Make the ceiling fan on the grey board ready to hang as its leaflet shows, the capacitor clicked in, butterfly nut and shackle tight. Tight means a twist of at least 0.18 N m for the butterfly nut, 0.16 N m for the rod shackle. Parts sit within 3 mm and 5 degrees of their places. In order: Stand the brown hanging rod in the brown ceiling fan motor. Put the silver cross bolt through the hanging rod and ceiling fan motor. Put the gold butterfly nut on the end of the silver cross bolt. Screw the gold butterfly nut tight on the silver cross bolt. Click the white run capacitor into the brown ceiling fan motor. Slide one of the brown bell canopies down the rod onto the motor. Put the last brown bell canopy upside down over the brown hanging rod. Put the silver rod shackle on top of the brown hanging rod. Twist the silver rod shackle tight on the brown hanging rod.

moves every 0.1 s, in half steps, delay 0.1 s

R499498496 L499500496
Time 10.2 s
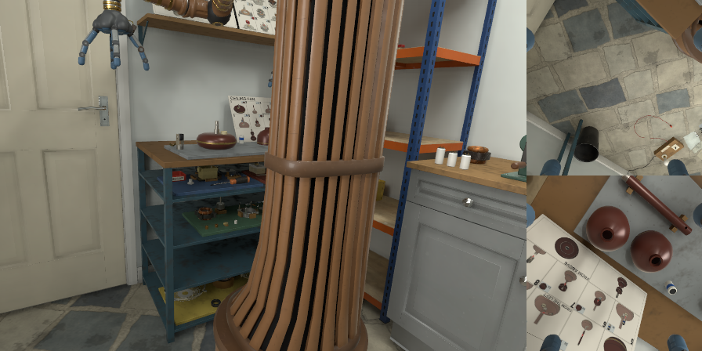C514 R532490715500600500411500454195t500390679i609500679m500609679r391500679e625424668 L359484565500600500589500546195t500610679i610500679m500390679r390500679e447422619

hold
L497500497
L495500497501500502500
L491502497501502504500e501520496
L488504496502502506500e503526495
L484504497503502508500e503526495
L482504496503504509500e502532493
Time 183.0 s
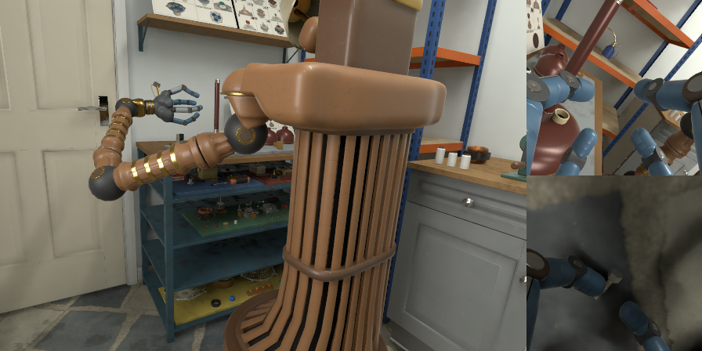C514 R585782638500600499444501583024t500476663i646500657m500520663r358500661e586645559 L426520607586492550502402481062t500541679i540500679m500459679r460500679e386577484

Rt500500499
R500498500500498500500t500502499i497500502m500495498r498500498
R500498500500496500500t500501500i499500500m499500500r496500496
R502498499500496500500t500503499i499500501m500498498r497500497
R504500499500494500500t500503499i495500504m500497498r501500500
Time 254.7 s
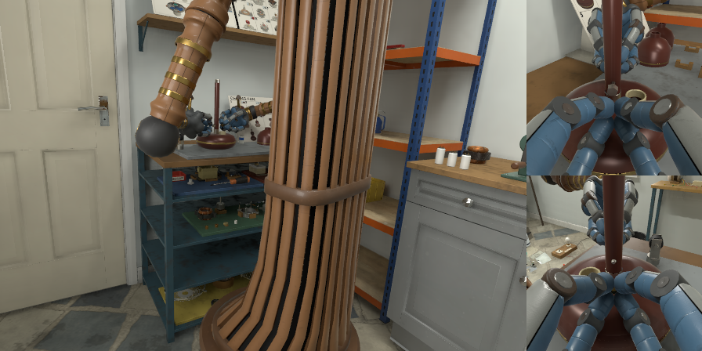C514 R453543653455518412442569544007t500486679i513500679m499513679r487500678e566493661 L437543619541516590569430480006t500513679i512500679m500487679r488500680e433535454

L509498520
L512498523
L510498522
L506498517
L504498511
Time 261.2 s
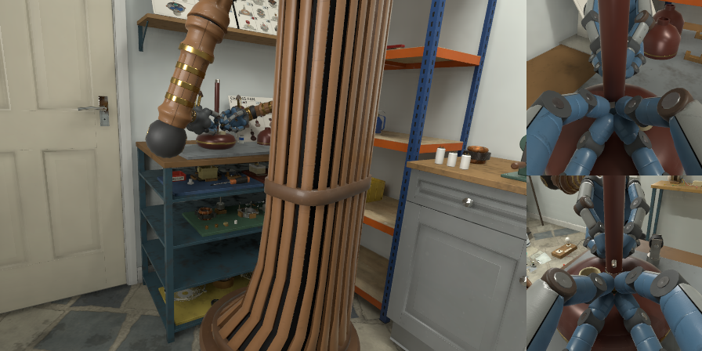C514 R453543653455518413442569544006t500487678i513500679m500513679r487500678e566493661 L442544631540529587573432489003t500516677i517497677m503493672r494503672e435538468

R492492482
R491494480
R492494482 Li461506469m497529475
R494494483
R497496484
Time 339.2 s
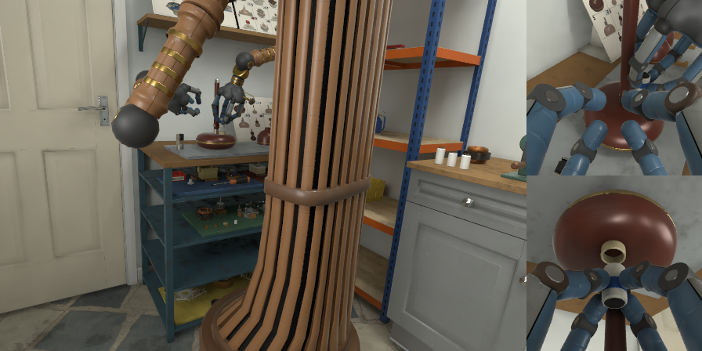C514 R453536633466592519409473468022t500480679i521500679m500522678r479499678e555437679 L424521606539529587573432490029t500524679i525500679m500476679r476500679e422529448

R502510499
R502510499
R502510499
R502510499
R501506497498502501500
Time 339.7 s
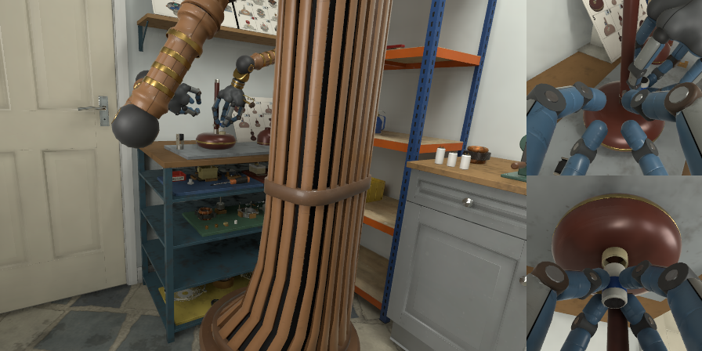C514 R454539634466592519409473469022t500480679i521500679m500522678r479499678e556440679 L424521606539529587573432490029t500524679i525500679m500476679r476500679e422529448

R503506497
R503506497500500500500
R504504499
R502506499
R502508499
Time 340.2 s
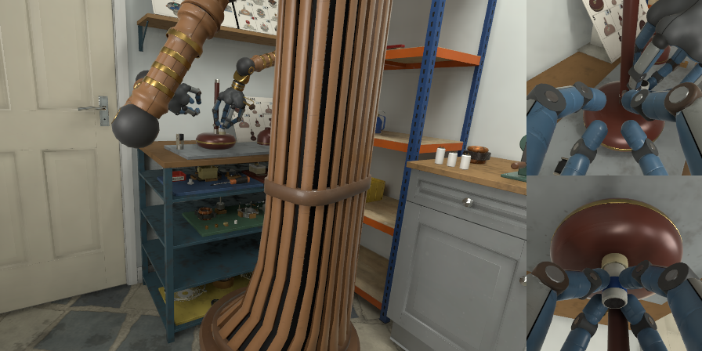C514 R454541633466592519409472470022t500480679i521500679m500522678r479499678e556441679 L424521606539529587573432490029t500524679i525500679m500476679r476500679e422529448

R502508499
R502508499e494500500
R500508500r509503496
R500508500
R502512499
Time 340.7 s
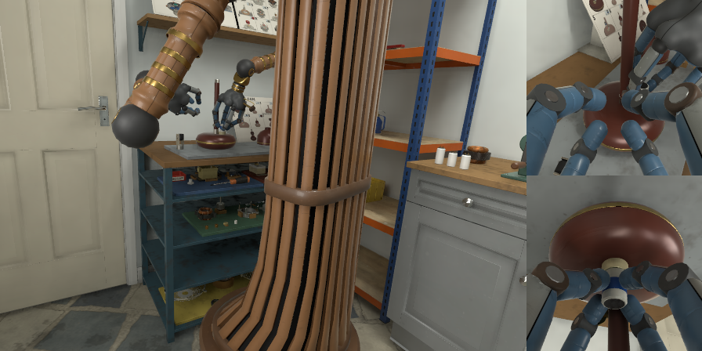C514 R454543633466592519409472470022t500480678i520500679m500522678r478499678e556442679 L424521606539529587573432490029t500524679i525500679m500476679r476500679e422529448

R502514499
R500514500
R500512500
Ri489497494
R501512502
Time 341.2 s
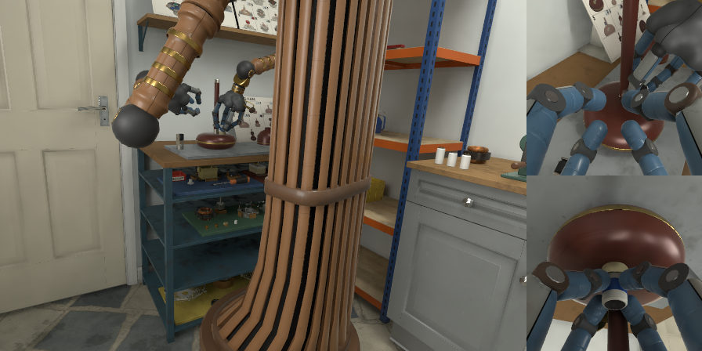C514 R454544633466592519409472470022t500481678i520501678m499523679r478500678e556444679 L424521606539529587573432490029t500524679i525500679m500476679r476500679e422529448

hold
R500498500500500500500i489499495m501487494r511500495
hold
hold
hold
hold
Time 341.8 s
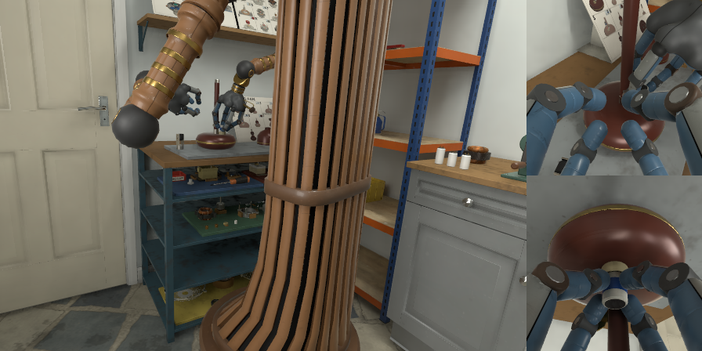C514 R454544633466592518409472470022t500481678i521500678m500522679r479500678e556443679 L424521606539529587573432490029t500524679i525500679m500476679r476500679e422529448

hold
R502502499t500505498i491500496m499491497r507501497
Rt500501499i497500499m500497499r502500499
Rt500499500i501500500m500501500r499500500
Rt500498500i501500500r499500500
Rt500498500i502500500m500502500r498500500
Rt500498500i502500500
Ri502499500m500502500
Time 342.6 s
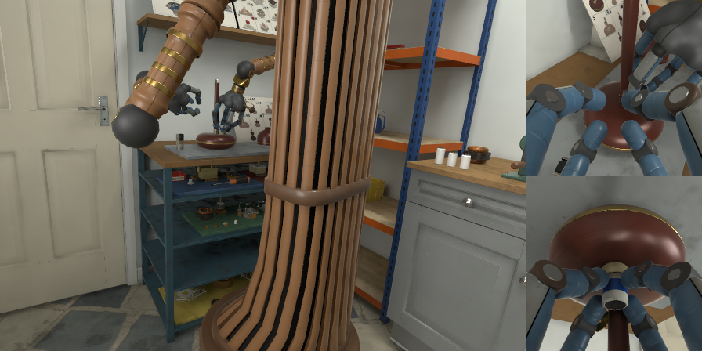C514 R454544633466592519409472469027t500478678i523501679m500525679r476500678e556444679 L424521606539529587573432490029t500524679i525500679m500476679r476500679e422529448

Rm500501499
Rr501500500
hold
R501492497m500501500
R503474497
R507456496t500498500m500500501
R511438501499504496500i501500500m500499500r499500500
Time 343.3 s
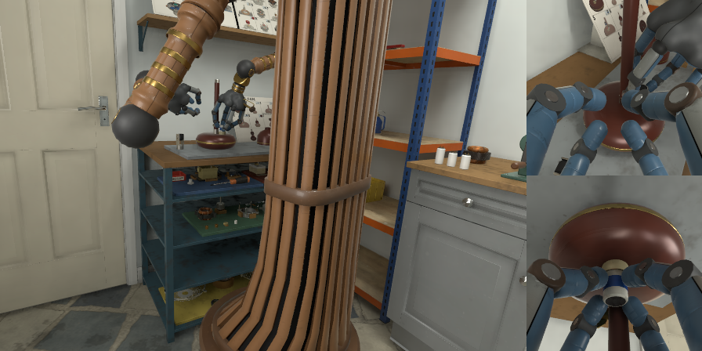C514 R454542633465592519409472469029t500477678i524500679m500526678r477500678e557442679 L424521606539529587573432490029t500524679i525500679m500476679r476500679e422529448

R515434514497512492500m500499500e501438504
R525462542492530482500e498448501 Le499500503
R536498568487548473500r499500500e496472499
R548516587491562473500e502494499
R560522596499568477500m495502501e513504500
